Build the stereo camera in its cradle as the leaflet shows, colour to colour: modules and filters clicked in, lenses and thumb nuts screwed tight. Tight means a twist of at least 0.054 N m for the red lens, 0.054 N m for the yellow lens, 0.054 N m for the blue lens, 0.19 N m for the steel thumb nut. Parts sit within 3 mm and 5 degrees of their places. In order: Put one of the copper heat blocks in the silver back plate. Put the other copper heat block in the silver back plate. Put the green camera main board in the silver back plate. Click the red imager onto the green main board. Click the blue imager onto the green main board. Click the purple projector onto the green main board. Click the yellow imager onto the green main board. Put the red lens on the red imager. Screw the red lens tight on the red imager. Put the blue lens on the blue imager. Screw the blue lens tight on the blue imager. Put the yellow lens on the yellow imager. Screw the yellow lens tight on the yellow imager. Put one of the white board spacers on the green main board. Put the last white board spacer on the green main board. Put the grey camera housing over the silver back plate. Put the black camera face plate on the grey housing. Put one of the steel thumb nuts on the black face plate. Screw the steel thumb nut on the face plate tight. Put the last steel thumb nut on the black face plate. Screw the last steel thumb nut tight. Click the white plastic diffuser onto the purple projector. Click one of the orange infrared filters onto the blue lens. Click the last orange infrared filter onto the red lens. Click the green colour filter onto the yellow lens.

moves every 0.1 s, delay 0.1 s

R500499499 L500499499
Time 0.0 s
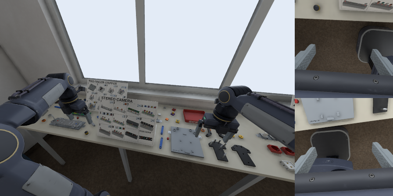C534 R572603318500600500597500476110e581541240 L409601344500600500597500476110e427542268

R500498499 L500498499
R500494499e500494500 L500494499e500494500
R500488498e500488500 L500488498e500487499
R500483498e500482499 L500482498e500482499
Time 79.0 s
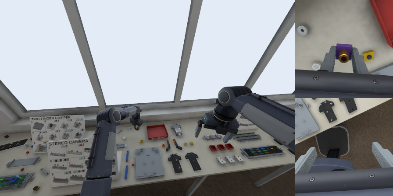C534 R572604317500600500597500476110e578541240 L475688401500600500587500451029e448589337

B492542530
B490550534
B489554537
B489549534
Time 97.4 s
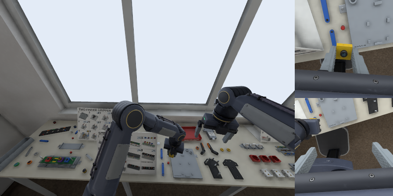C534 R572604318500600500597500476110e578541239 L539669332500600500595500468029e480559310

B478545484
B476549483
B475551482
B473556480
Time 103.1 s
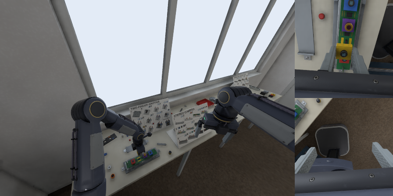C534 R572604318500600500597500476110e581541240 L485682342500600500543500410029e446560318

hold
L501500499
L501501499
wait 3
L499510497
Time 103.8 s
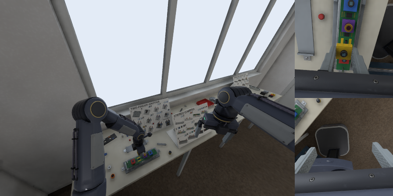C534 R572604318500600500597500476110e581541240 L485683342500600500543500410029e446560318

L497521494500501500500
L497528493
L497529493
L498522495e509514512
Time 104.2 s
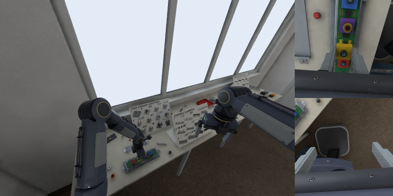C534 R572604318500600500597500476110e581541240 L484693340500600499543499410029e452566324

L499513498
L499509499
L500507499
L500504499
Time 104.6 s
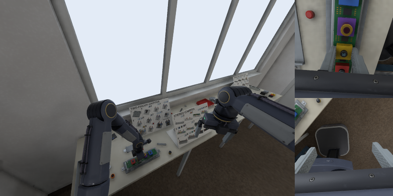C534 R572603318500600500597500476110e581541240 L484698340500600500543500410029e453569326

hold
hold
L500501499
L500500499
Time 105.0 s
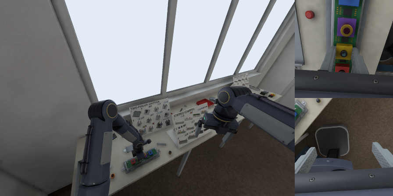C534 R572604318500600500597500476110e581541240 L484698340500600500543500410029e453569326

L500498499
L500496499
hold
hold
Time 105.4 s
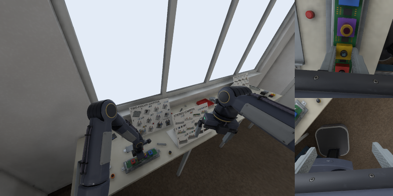C534 R572603318500600500597500476110e581541240 L484698340500600500543500410029e453568326

hold
L500502499
L500505499
hold
hold
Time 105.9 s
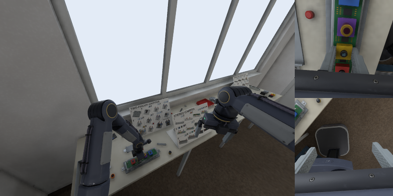C534 R572603318500600500597500476110e581541240 L484698340500600500543500410029e454569326

hold
L500503499500501500515
L500503499500501500506
hold
hold
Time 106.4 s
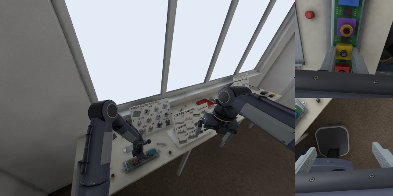C534 R572604318500600500597500476110e581541240 L484699340500600500542500409038e454569327

L499493499
L499480499
L499474499
L498476499500499500500
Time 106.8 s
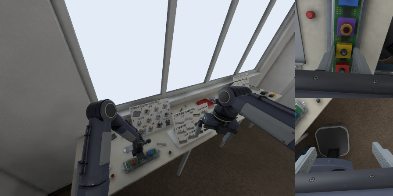C534 R572603318500600500597500476110e581541240 L484694340500600500542500409035e450565323

L488479503500497500500
L473483508500493500500
L459486513500489500500
L450489516500485500500
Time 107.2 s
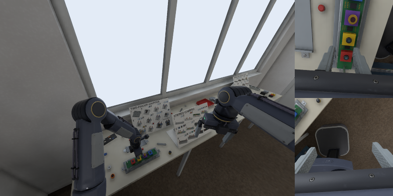C534 R572603318500600500597500476110e581541240 L476686342500600500549500413035e440560317

L446491520500483500500
L446493522500482500500
L445493523500481500500
L446494524500480500500
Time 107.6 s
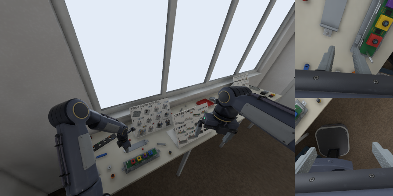C534 R572603318500600500597500476110e581541240 L453682352501600500570499428035e428560311

L447495524500479500500
L447496524500478501500
L448497524500478501500
L448499524501477500500e483514505
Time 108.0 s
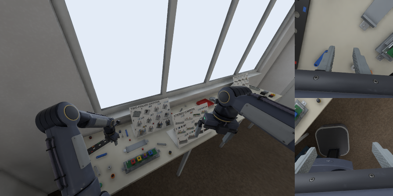C534 R572603318500600500597500476110e581541240 L430680363500600499589499454035e421564311

L446500523501476500500e483517506
L446501521500476501500e485519508
L445502520500476501500e486522510
L444503519501476500500
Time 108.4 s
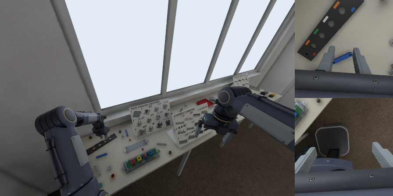C534 R572604318500600500597500476110e581541240 L406681373500600500599500489035e413573315

L445506515501476500500
L444508513500476501500
L450509510500479501500
L455510506501483501500
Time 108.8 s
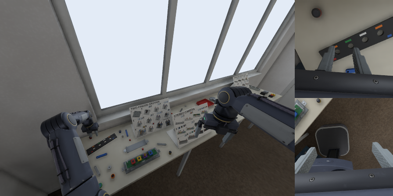C534 R572604318500600500597500476110e581541240 L382684381501600500597500525035e407586319

L466509503501487501500
L477509501500491500500
L488506501500496500500
L497502500
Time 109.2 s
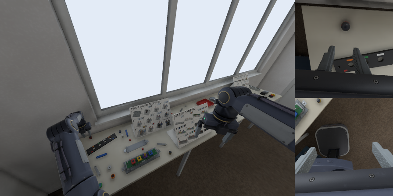C534 R572604318500600500597500476110e581541240 L368689382501600500591499542035e404596321

hold
hold
L500499499
hold
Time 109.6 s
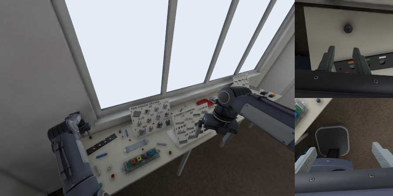C534 R572604318500600500597500476110e581541240 L368689382500600500591500542035e404596321

hold
L500505503502500501500
L499513508504500502500
L499518511506500503500
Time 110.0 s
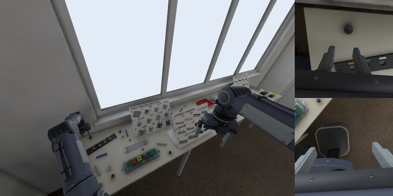C534 R572604318500600500597500476110e581541240 L368691384500600502591500542035e403598322

L499519512506500503500
L498520511506500503500
L498521510506500503500
L499518507
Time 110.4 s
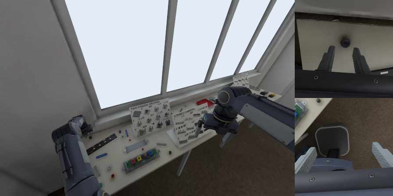C534 R572604318500600500597500476110e581541240 L367700389495599510591500542035e403604324

L500515503502500501500
L501507500
L501501499
hold
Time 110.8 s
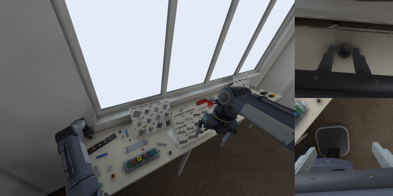C534 R572604317500600500597500476110e581541240 L367706390494599513591500542035e403607324

hold
hold
hold
L501498499
hold
L501498499
hold
hold
L501498499500500500465
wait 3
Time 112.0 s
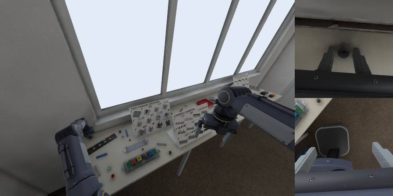C534 R572604318500600500597500476110e581541240 L367705391494599513591500542034e403607324

hold
hold
L501496497
L502489495498500499500
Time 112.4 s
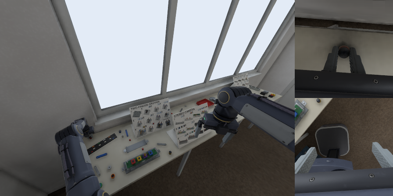C534 R572604318500600500597500476110e581541240 L367705390494599513591500542021e403606324

L504481493496500498500
L505477490495500498500
L505475489495500497500
L505474489494500497500
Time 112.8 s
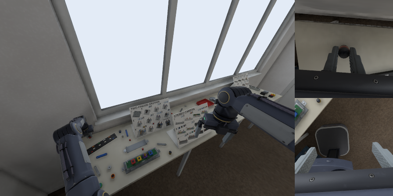C534 R572604317500600500597500476110e581541239 L368698387497600507591500542021e404600323

L505478491495500498500
L504483493497500499500
L503490495498500499500
hold
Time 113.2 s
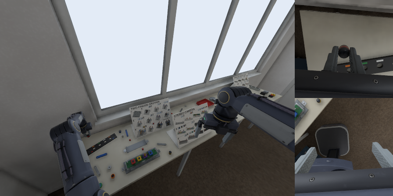C534 R572604318500600500597500476110e581541240 L370689384500600501591500542021e405596322

hold
hold
hold
L509491498500497500500
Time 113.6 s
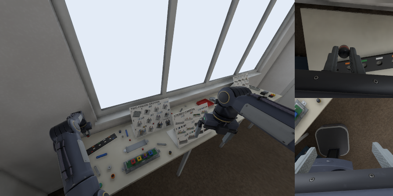C534 R572604318500600500597500476110e581541240 L370689384500600500591500542021e405596322

L519483496500493500500
L534479493500486500500
L546480490500481500500
L554483488500478500500
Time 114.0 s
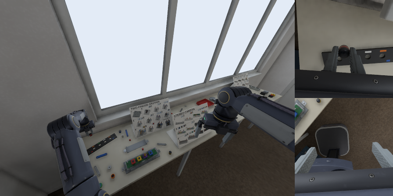C534 R573604317500600500597500476110e581541240 L383682382500600501581500559021e411582320

L556487485500476499500
L557491483500474499500
L555493482499474500500e525475493
L556496480499473500500e526477493
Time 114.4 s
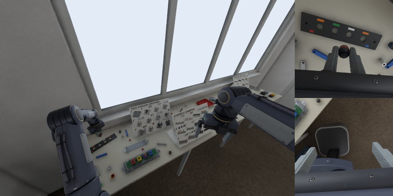C534 R572604318500600500597500476110e581541240 L408677375500600500553500585021e423568317

L554498478500473500500
L554499476500473499500
L554500474500472499500
L553501472500472500500
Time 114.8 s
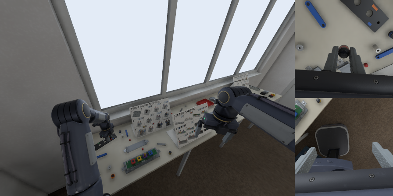C534 R572604318500600500597500476110e581541240 L432677364500600500514500599021e436559313

L550501471500473500500
L549501469500472500500
L549501467500472500500
L547502466500473500500
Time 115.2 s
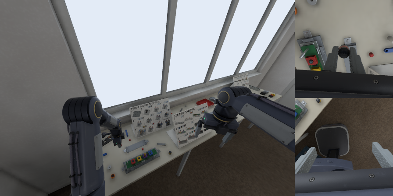C534 R572604318500600500597500476110e581541240 L453678351499600500472499596021e451553309

L544502466500474499500
L537501469500478499500
L531501473500482500500
L521502481499487500500
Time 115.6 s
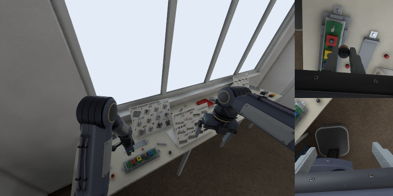C534 R572604318500600500597500476110e581541240 L470679338499600501442499581021e465550304

L512503488499492500500
L506502494500496499500
hold
hold
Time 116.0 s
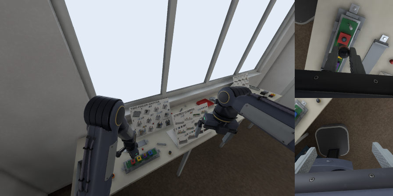C534 R572604318500600500597500476110e581541240 L473680334500600500435500576021e468550303

hold
hold
L499500499
hold
L499500499
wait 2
L499506499498500502500
L499514499497500504500
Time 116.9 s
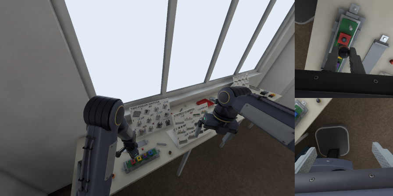C534 R572604318500600500597500476110e581541240 L473681335500600500435500576021e469551305

L499520499495500506500
L499523499495500507500
L499520499496500505500e516519517
L499515499498500503500
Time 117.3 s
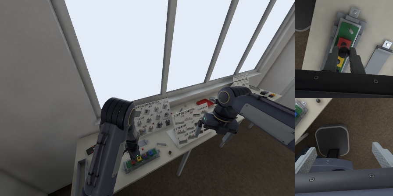C534 R572604318500600500597500476110e581541240 L473690334490599492436500577021e478559312

L499510499
L500507499500500500500
hold
hold
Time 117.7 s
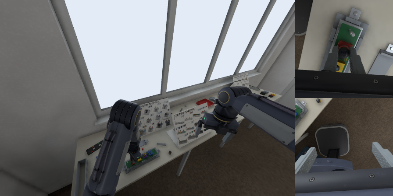C534 R572604318500600500597500476110e581541240 L473694334489599491436500576021e480561314

L500502499500500500514
L500502499500500500509
hold
hold
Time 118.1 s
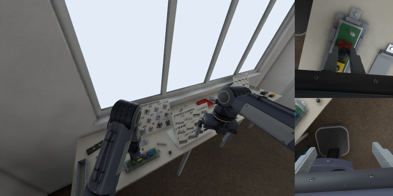C534 R572604318500600500597500476110e581541240 L473694334489599491436500576029e480562314

hold
hold
hold
hold
L499499500503500496500
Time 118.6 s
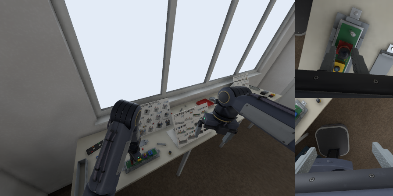C534 R572604318500600500597500476110e581541240 L473694334489599491436500576030e480562315

L500499500506500493500
L500500499506500493500
L500500499505500494500
L500499500503500496500
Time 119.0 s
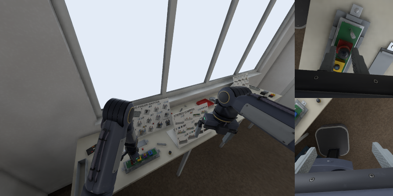C534 R572604318500600500597500476110e581541240 L473694334498600499435500576030e472560315

hold
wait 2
L499500499500500500496
hold
hold
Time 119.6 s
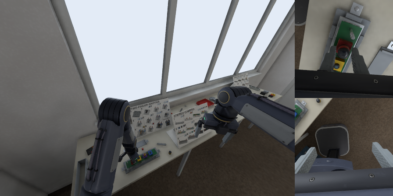C534 R572604318500600500597500476110e581541240 L473694335500600500436500576030e470560316

L500499499
L500499499500500500496
hold
L500500499500500500496
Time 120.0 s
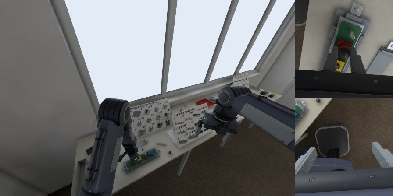C534 R572604318500600500597500476110e581541240 L473694335500600500436500576022e470560316

hold
hold
hold
L500500499500512500500
L500500499500533500500
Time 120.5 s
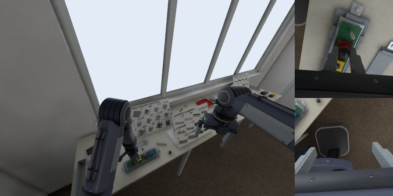C534 R572604318500600500597500476110e581541240 L473694335500600500441500581021e470560316

L499500499500548500500
L499501499500553500500
L499501499500554500500
L499501499500553500500
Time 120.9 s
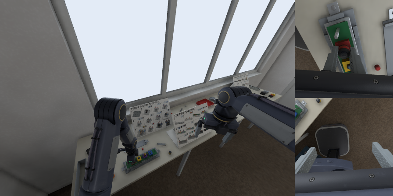C534 R572604318500600500597500476110e581541240 L473694335500600500514500599021e465560317

L499501499500553500500e480503505
L499501499500554500500
L499501499500553500500
L500501499500553500500
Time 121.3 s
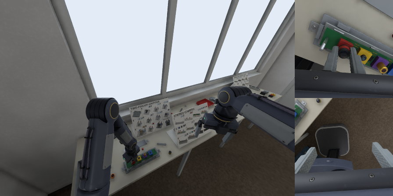C534 R572604318500600500597500476110e581541240 L473694334500600501582500557021e457560319

L500501499499552500500
L500501499499554500500
L500501499500553500500
L500501499500554500500
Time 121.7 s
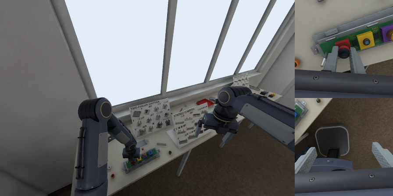C534 R572604318500600500597500476110e581541240 L473694334500600500598500481021e449562320

L500501499500554499500
L499501499500554499500
L500501498500552500500
L500501498500552500500
